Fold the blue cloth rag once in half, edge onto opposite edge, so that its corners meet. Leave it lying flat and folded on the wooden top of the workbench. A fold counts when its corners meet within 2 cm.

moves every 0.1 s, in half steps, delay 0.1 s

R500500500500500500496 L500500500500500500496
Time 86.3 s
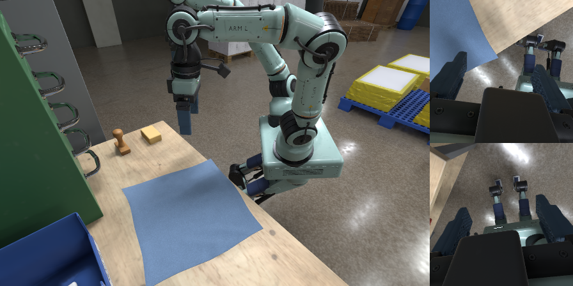C539 R472570455500600500511500599094e537539479 L487579371500600500511500599094e561528377

R508504482500500503500 L508500488499490501500
R517508454501498510493 L520502471497476506493
R530512421502498517500 L535504449494462508500
R541516394502498523494 L547506433494456511494
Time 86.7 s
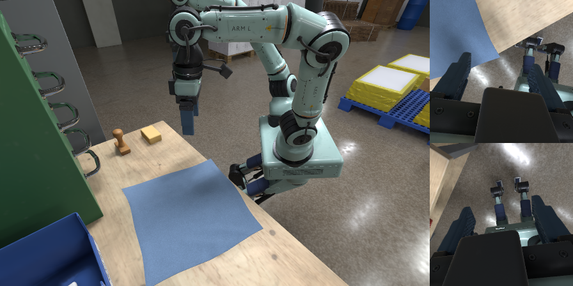C539 R473571451497600500511500599083e539538479 L488579369498600499504501600083e563528377

R546520379502498526500 L553506424494452511500
R549522373502496528494 L556508422493452510494
R548522372502496528500 L556508419493452510500
R549522370502496528493 L556510419493452510493
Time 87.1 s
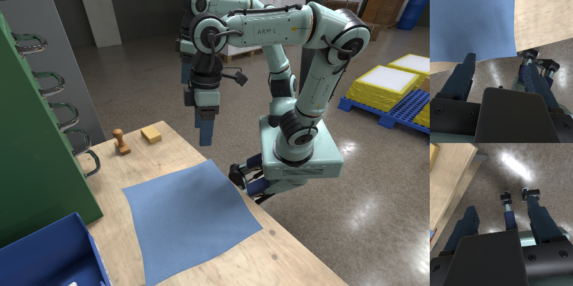C539 R481574431483598502509500600071e548533476 L497581357493600494477504597071e572526378

R548524372500496527500 L556512419494452511500
R548526372500496527494 L556514419493452510494
R548528372500496527500 L556514419493452510500
R546530370502496528494 L556516419493452510494
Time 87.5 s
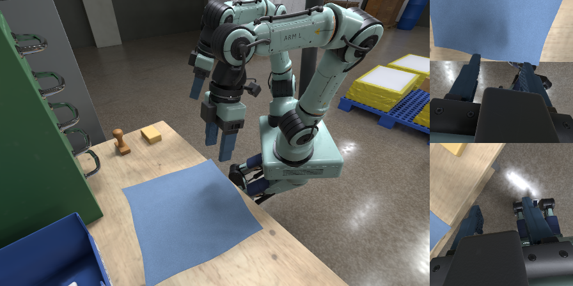C539 R489578410468595502507500600058e554532468 L506583343490599488451506587058e580526380

R545532372502496528500 L556520419493452510500
R545534372502496528500 L554524420493452510500
R534528398501498521500 L544520435494462508500
R521516437499498514500 L527512461495476507500
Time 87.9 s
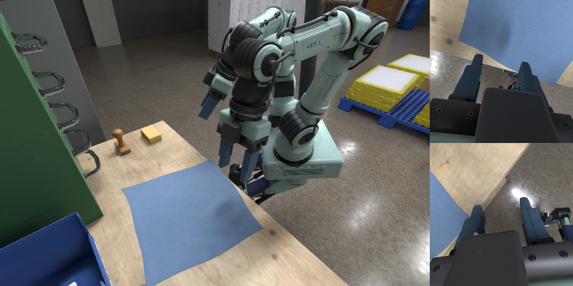C539 R496584389453588502505500600052e560534455 L515586330489598481429506570052e584525382

R507506475e495508488
R505504485498498504494e487506498 L506504492499494501493
R513518455501498510500e496518472 L517514474497482503500
R525532417502498517493e505536441 L530528450495468507492
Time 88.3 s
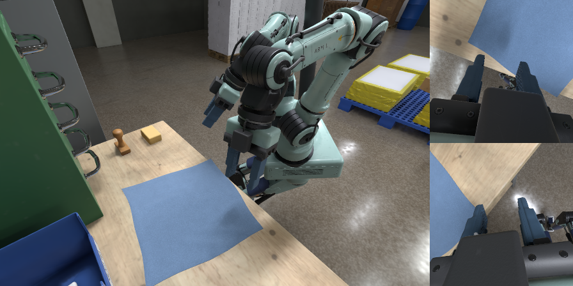C539 R498585383449586502505501600046e561537450 L518587326488597479423505564045e585525383

R530552391503498524500e515554416 L540546434494458508500
R524562391502498526497e518564413 L538556435493454510497
R512566416500496524500e514556430 L526556452493454510500
R502560443501496518500e509542454 L517546468493456510500
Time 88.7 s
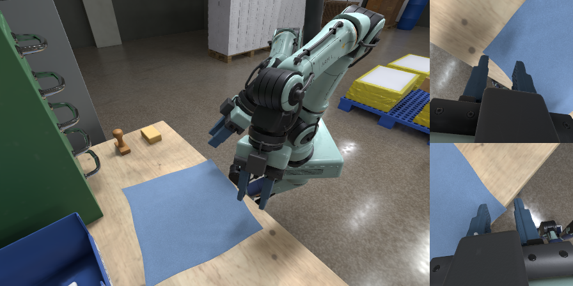C539 R502593367438579502504500600036e563544438 L524595316490596473410503544037e583525384

R497540473500498511500 L506530483495468507500
hold
R497506497
hold
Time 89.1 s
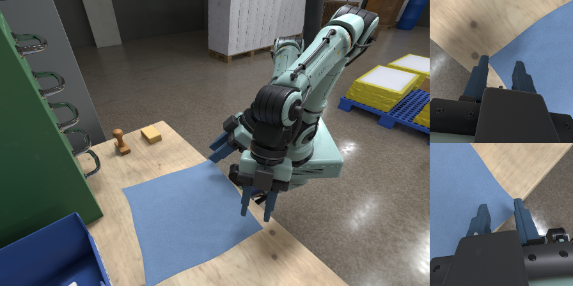C539 R502600362433574502502500600036e564550432 L525600313491595469404500528037e580524384

hold
R496504501 L501506499
R477528505 L495532494
R459552508 L491562490
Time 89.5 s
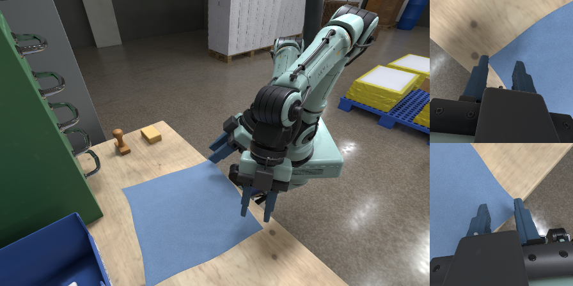C539 R502600362433574501502500600036e564550432 L525600313491595469404500528037e580524384

R460564507 L488572490
R476554503 L492562494
R493534501 L499538499
R500516500
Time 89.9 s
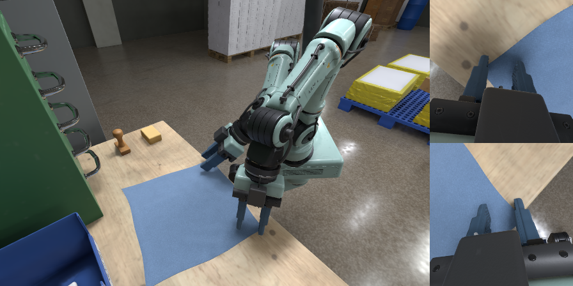C539 R496609363433574502502500600036e561552431 L523610312491595469404500528037e575525381

R500512500
hold
hold
R500510494 L496510501
R499508490501500499490 L491508502501500499490
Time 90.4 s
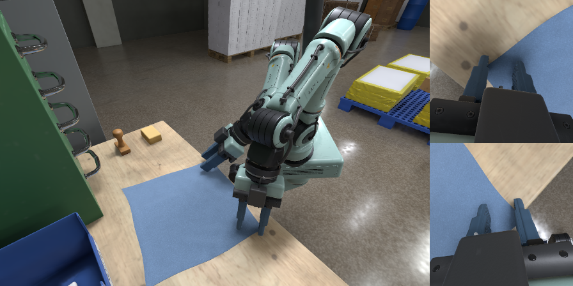C539 R496609363433574501502500600036e561552431 L523610312491594468404500528037e575525381

R499508484 L486508505
R499508482500500497490 L483508505500500500490
R499508482499500499490 L483508505500500500490
R501508483499500499490 L484508504501500501490
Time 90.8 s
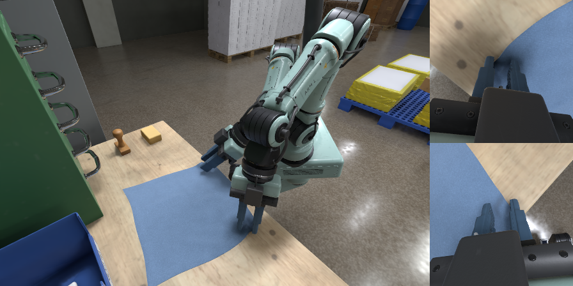C539 R496609361433574502502500600017e561554429 L521610312491594468404500528017e574525381

R499508484499500499492 L486508505503500500492
R501508486500500497492 L487508504503500500494
hold
R502504493501498499495 L494504503
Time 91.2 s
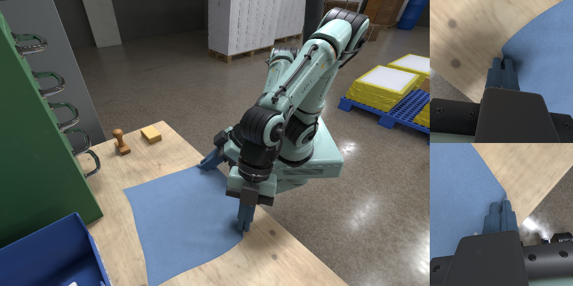C539 R496609359433574502503500600005e560556428 L520610313491594469404500528004e573525380

R502490496 L496490501
R500472497 L497472500
R500444497 L499444499500500500495
R500426500 L500426500
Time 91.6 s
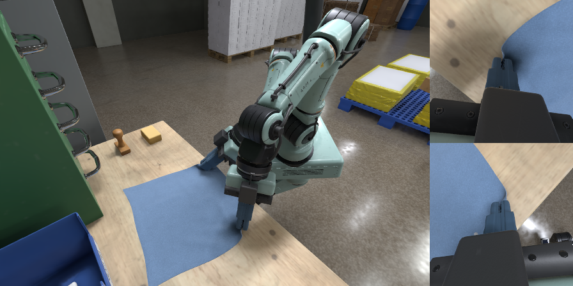C539 R496607358433574502502499600002e560557427 L519608313491595469404500528002e573525381

R501438501 L500438503
hold
L500488500
hold
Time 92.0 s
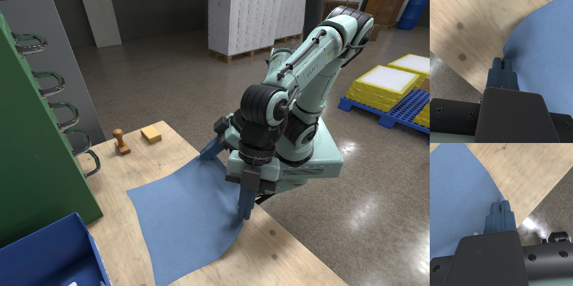C539 R496598358433574501502500600002e561556428 L519599313491595469404500528002e576525382

hold
hold
hold
hold
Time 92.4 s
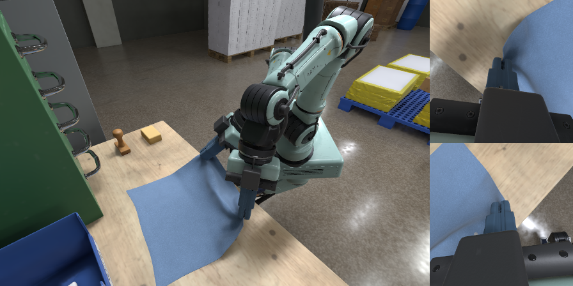C539 R496598358433574502502500600002e561556428 L519599313491595469404500528002e576525382

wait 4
R504462516500496500500 L513462523500494500500
R509424533500490500500 L529424546500488500500
R512390546500484500500 L541392565500484500500
R515382552499482499500 L545382570500482500500
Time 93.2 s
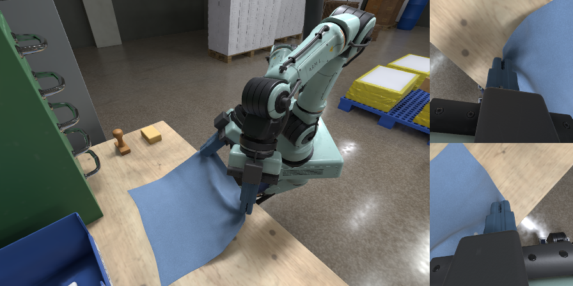C539 R496593360433574500500499600002e561552431 L521594316492595469403500525002e579524385

R512382549500482500500 L543382567500482500500
R511382544500482500500 L541382563500482500500
R511382541500482500500 L539380560501480499500
R510382537499482501500 L535380552501482499500
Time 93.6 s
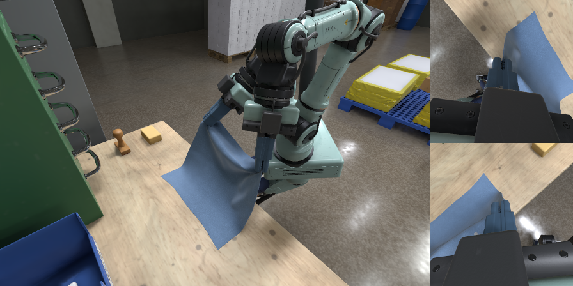C539 R499574368434574493489500599002e563541442 L528575327494594467401499516002e589524394

R512384527494484505500 L525382539501486499500
R511392517490486509500 L517392525
R501426504488490511500 L503428506
R486470488491492508500 L486472488
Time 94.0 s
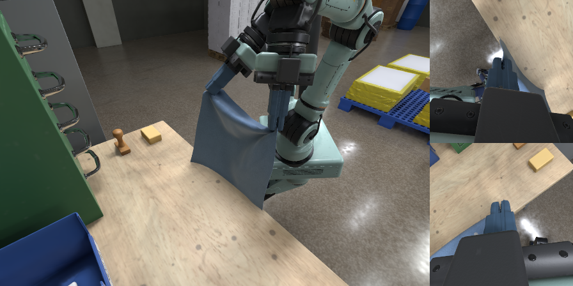C539 R500554373433573485480502598002e564536449 L532555334497594467400500507002e590524397

R464522470494496505500 L464522470
R447558454494496505500 L447558454
R429572440490494509500 L430574439
R419570433485490514500 L419572430
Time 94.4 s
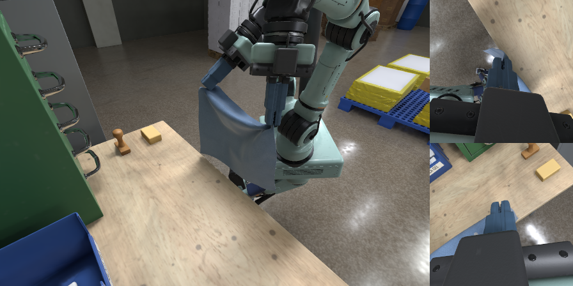C539 R498552371431569479477505597002e562537448 L530553332498595468400500507002e585523394

R411562424482488516500 L410564423
R407556420479486519500 L406556421
R408556421476484522500 L407558420
R415560426476484522500 L412562426
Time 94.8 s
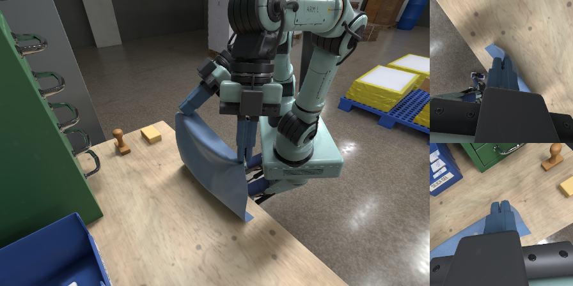C539 R482565358427561470470512595002e556544442 L515566319498595468400500507002e572524384

R428570436478486520500 L423572435
R440578447482488516500 L437580446
R459582462491494508500 L456586461
R475578479500498500500 L475582479
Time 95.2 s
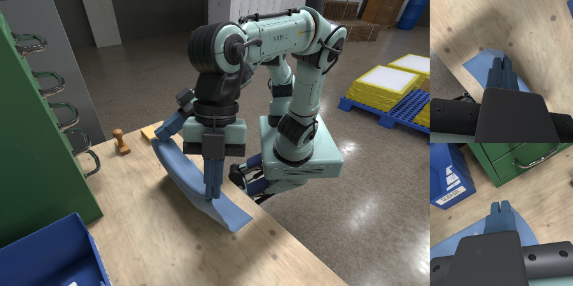C539 R470576347423548457462519590002e551551437 L501577307498595468400500507002e559529375

R496558498507504493500 L499560499
R516536515512508489500 L521538516
R540528531518512484500 L541528536
R559532546522514480500 L557530550
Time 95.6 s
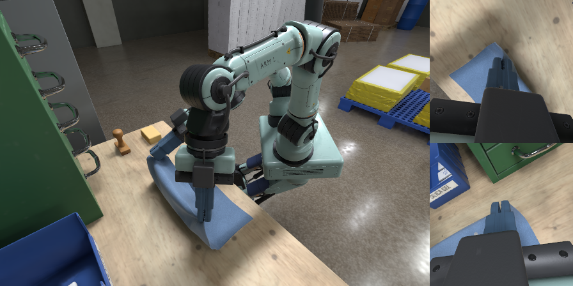C539 R467586345424550459463518591002e549556434 L499589305498595468400500507002e557530374

R562546552526516476500 L561542555
R556554549528518474500 L557550550
R544558539528518474500 L545554537
R533554527525516477500 L533550527
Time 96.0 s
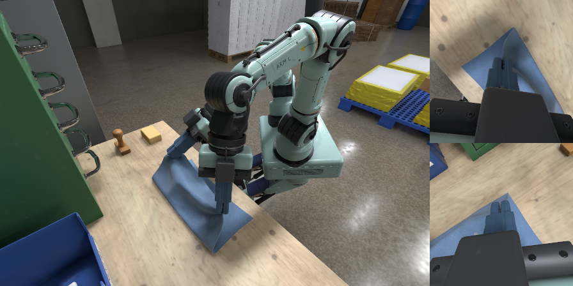C539 R475591352427562471471511595002e553552435 L507594313497594467400500507002e566526380

R518538516 L519534515
R508520509509506492500
hold
hold
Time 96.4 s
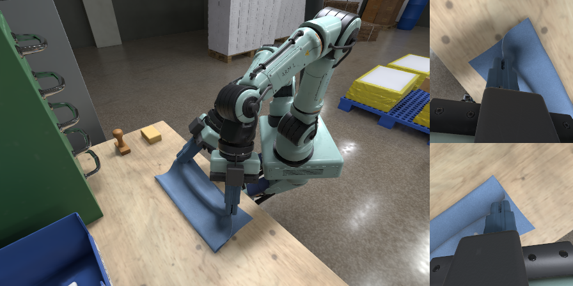C539 R481600356433573485480501598002e552556432 L513601317498595468400500507002e569525382

hold
hold
R518502511500504500500 L517504509500502500500
R535506520501506499500 L532508520500504500500
R540512523501508499500 L539518521500506500500
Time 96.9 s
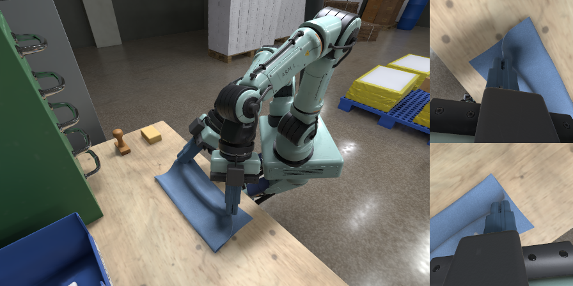C539 R481600357434574486481501598002e552555432 L513601317498595468400500507002e570525382

R533522521503508497500 L532528517500506500500
R518532508 L515534511
R506538497 L500536506
R500538489 L491532502
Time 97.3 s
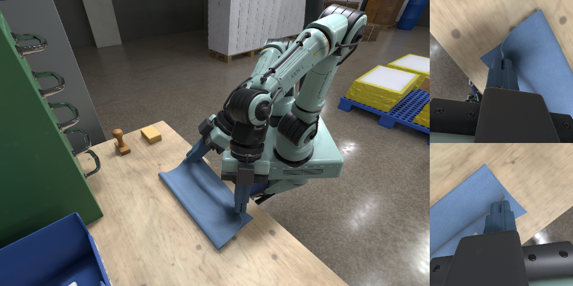C539 R487603360434574490485500599002e556551434 L518605320497595468401500510002e574524385

R501536486 L490530501
R500524489 L490520501
hold
hold
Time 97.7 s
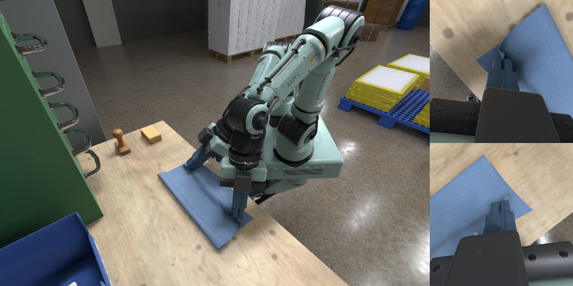C539 R486609358435575489484501599002e555554432 L517610320496595468401500511002e572525384

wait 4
R503504497
hold
hold
R498504504 L501504499
R495504510503502503513 L506504495499498499513
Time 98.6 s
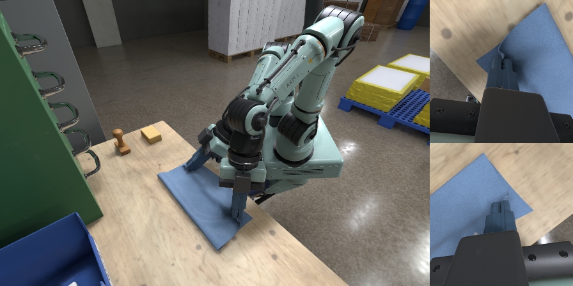C539 R486609358435575488484501599002e555554432 L517610320496595468401499511002e572525383

R489504515 L512504489
R486504521501502501514e488492514 L515504484499500499522
R483504523e485492516 L516504482
R483504523501500499513e488492516 L515502484500500500512
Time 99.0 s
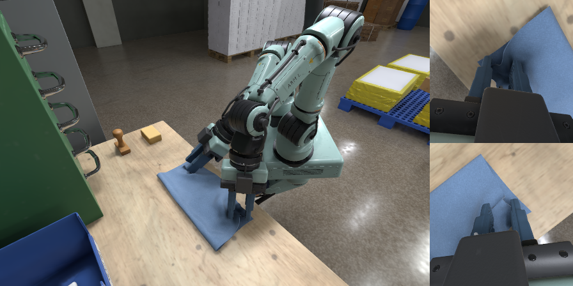C539 R485609360434574489484501599029e555553433 L518610319496594467401500511029e572525384

R488500516e494494511 L512498489
R493492510e497496506 L507490493
R494474505e498494504 L504472496
R500454503500502500503e501490507 L500454500500500500504
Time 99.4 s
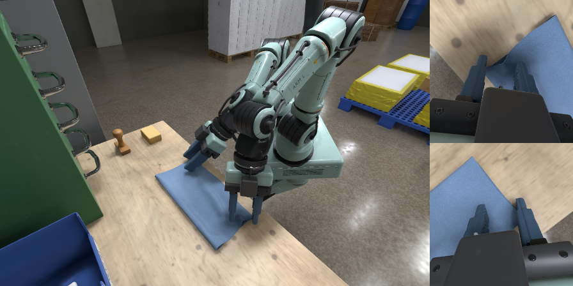C539 R484609362434575489484500599042e553552436 L520610317496595468401500511041e572525384

R518440505 L501434510
R538434506500500500515 L502424520500500500515
R553432508 L503416524
R558434507500500500510 L503418527500500500510
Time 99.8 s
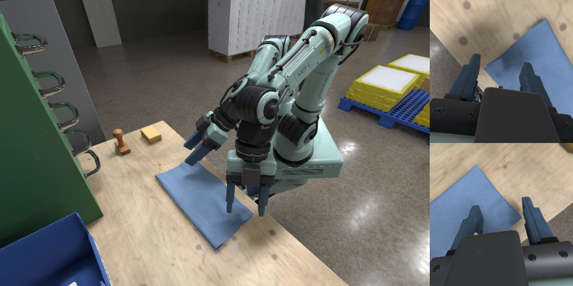C539 R485602363434575490485500599058e555549437 L520602318496595468401500511058e576524386

R551444508 L503428524
R539456504 L502444520
R524474505 L502466511
R511486500 L500484506
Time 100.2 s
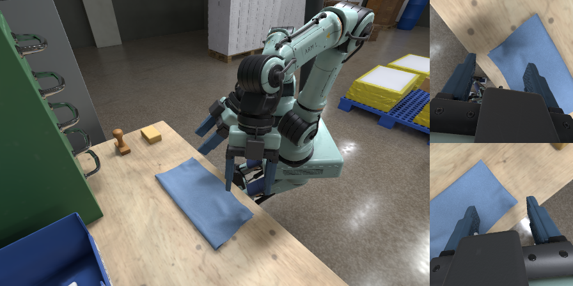C539 R494591365434574490485500599070e559543441 L521588322496594467401500511070e580523389

hold
hold
hold
hold
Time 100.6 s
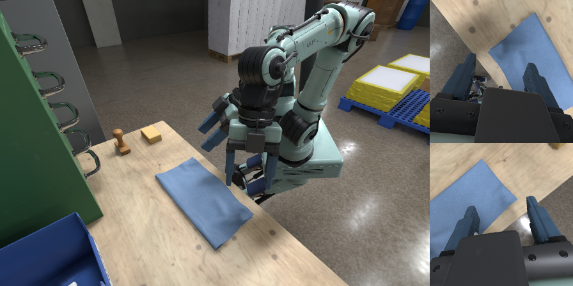C539 R496589365434575490485500599070e560543441 L521586323496595468401500511070e581523390

R488486528502500496511 L512486495500500500524
R474472554502502490518 L522472491
R464464574502504487500 L527466491
R466468572502504487506 L523470492
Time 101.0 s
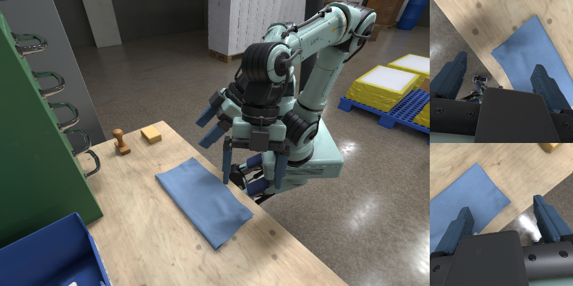C539 R493586370436577491486500599088e559541443 L523584322496595468401500511094e581523390

R468472565500504489500 L520474492
R469472564500502489500 L519476491
R458468582501504486500 L522472491
R451462603502504482500 L524468491
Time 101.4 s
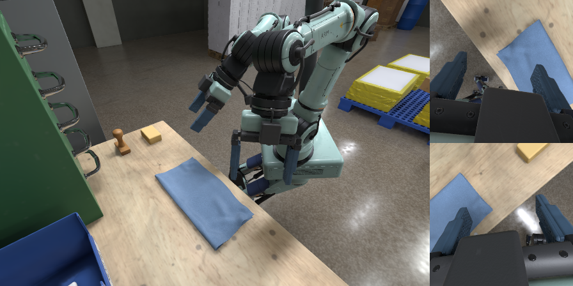C539 R488581381441581492487500599094e555538452 L526579321496595468401500511094e583523391

R443462618502506479500 L524470491
R441464622504506478500 L520474492
R440472624504506478500 L513484496
R440478621504506478500
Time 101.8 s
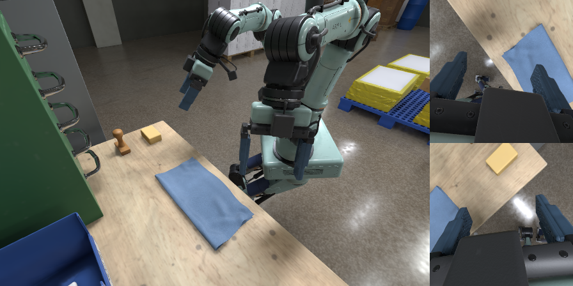C539 R478575400451587495490500600094e550535462 L530574320496595468401499511094e585523392

R446484612502506479500
R454490597501504483500
R469494564500502489500
R484498533
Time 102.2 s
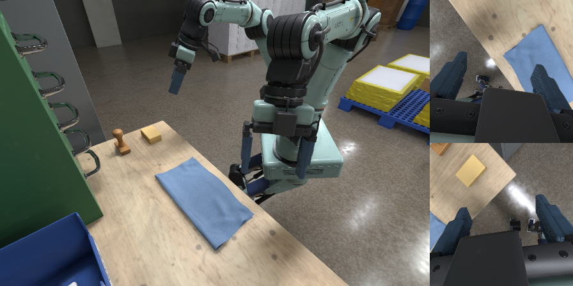C539 R470573417461592497493500600094e545536470 L531574320496595468401500511094e585523392

hold
hold
hold
hold
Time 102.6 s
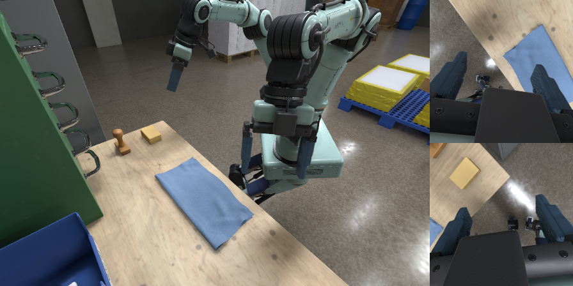C539 R468572420463593497493500600094e543537471 L531574320496595468401500511094e585523392

hold
hold
hold
hold
